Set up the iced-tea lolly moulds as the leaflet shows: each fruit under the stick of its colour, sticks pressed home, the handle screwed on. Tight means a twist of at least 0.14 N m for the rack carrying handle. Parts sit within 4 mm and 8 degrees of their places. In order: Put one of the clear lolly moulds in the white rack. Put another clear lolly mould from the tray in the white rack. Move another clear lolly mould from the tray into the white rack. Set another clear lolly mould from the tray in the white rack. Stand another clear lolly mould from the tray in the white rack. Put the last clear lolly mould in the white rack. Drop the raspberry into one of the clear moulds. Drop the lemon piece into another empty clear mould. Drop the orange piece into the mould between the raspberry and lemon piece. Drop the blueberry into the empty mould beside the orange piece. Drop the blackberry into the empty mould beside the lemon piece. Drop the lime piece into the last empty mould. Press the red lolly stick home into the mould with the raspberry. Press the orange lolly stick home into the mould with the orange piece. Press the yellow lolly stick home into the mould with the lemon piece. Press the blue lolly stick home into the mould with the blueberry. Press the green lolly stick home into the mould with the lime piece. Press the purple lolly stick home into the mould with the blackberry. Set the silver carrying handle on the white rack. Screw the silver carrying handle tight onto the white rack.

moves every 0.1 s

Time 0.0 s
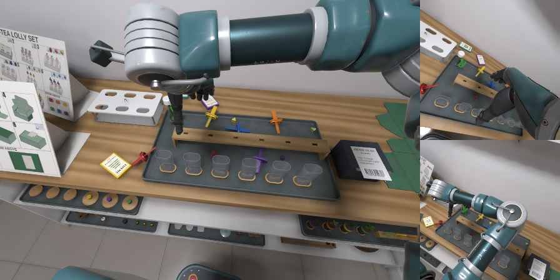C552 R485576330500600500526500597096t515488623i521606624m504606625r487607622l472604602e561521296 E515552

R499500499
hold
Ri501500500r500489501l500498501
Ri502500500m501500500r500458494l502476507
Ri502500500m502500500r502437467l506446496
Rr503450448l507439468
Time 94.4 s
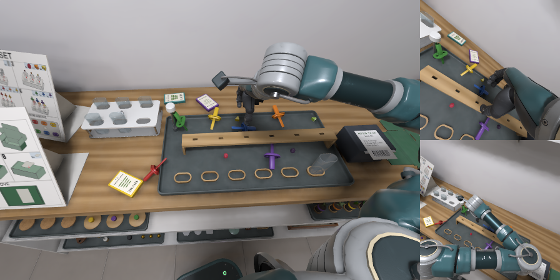C553 R525594344500600500494500600054t515512624i524581625m506582625r490540566l479539560e604556295 E479553

R537503478500501500500
R536502478
R535502478
R536503477
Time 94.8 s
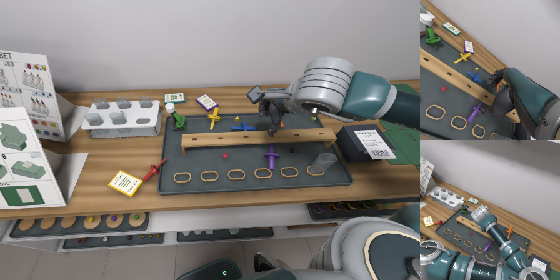C553 R540596336500600501495499600055t515512624i524582625m506582625r490540566l479539560e614551275 E479553

R537504478
R538504481e511488438
R539505483500501500500e506490439
R539505484e501490442
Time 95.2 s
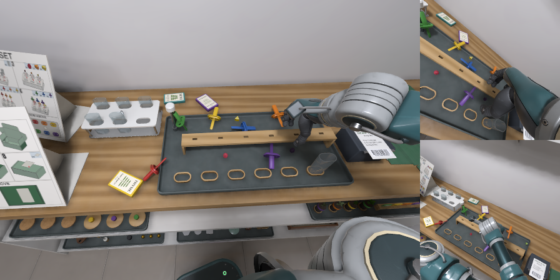C553 R556598328500600501496499600055t515512624i524582625m506582625r490540566l479539560e619546250 E479553

R540506488e498490447
R540507492e495491456
R541509494e493493462
R540510495e493494468
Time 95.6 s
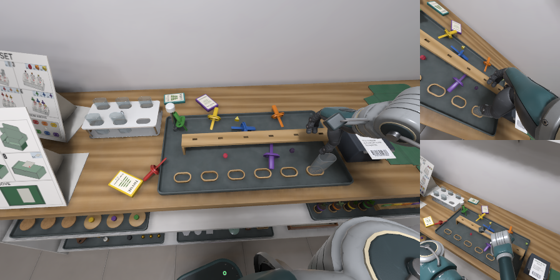C553 R574601325500600500496500600055t515512624i524582625m506582625r490540566l479539560e617542231 E479553

R537512494e493495474
R532515494e495496480
R521526494e498500490
R510534496e501504500
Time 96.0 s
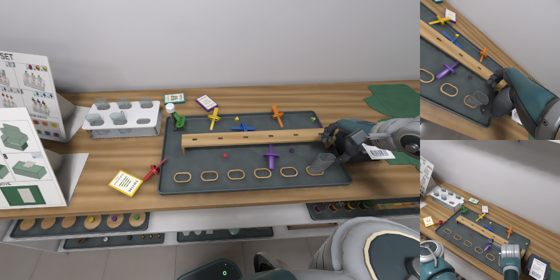C553 R585611323500600501496499600055t515512624i524582625m506582625r490540566l479539560e615542223 E479553

R502532498e502506505
R500523499e502506505
R498512499
hold
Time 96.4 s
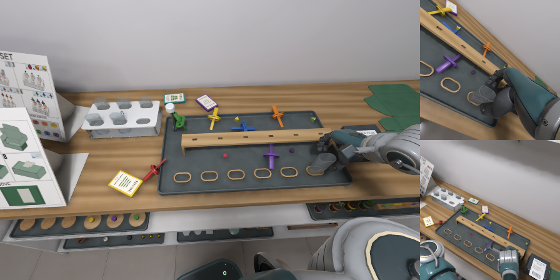C553 R586619322500600500496500600055t515512624i524582625m506582625r490540566l479539560e616544224 E479553

R498500500
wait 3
R498500501
R497500502
hold
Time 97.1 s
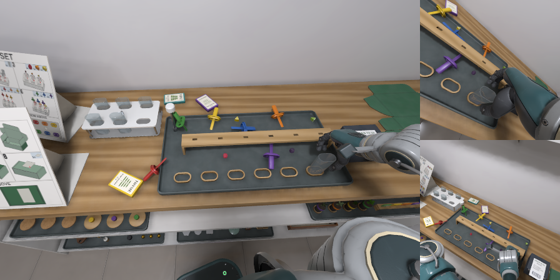C553 R586619322500600500496500600055t515512624i524582625m506582625r490540566l479539560e616544225 E479553

hold
hold
Rt500504500i500496500m500496500
Rt500505500i500495500m500495500
Rt500505500i500495500m500495500
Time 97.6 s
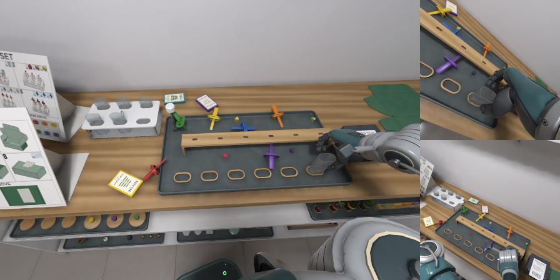C553 R586619323500600501496499600047t515516624i524578625m506578625r490540566l479539560e616544225 E479553

Rt500504500i500495500m500495500
Rt500504500i500495500m500495500
Ri500495500m500495500
Rt500504500i500495500m500495500
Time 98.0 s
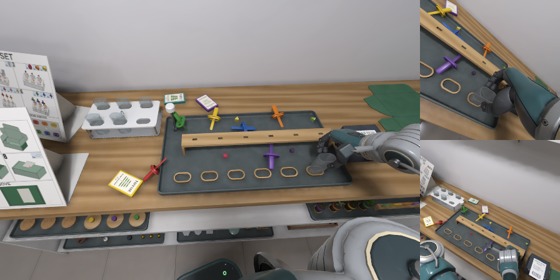C553 R586619322500600501496499600038t515520624i524573625m506573625r490540566l479539560e616544225 E479553

Rt500504500i500495500m500495500
Rt500504500i500495500m500495500
Rt500504500i500495500m500495500
Rt500504500i500495500m500495500
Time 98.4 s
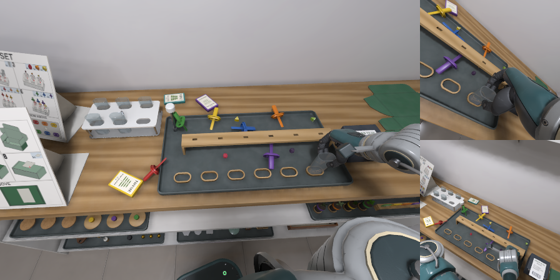C553 R586619322500600501496499600028t515524624i524566625m506566625r490540566l479539560e616544225 E479553

Rt500504500i500495500m500495500
Rt500502500i500499500m500499500
Rt501509498i499497499m500497498r500500499l500500499
Rt501516496i499495498m500495497r500500497l500500497
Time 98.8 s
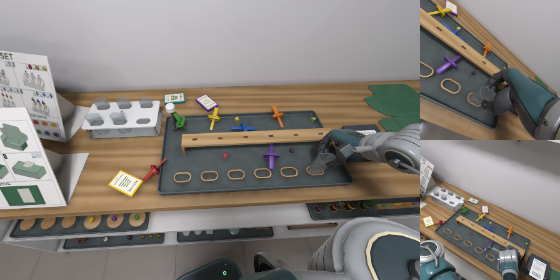C553 R586619323500600501496499600025t515524625i524565626m506565625r490540566l479539560e616544225 E479553

Rt501518495i499493498m499493497l501500497
Rt501518495i499491497m499491497r500500497
R499496500r500500497l501501498
R499487500l500500498
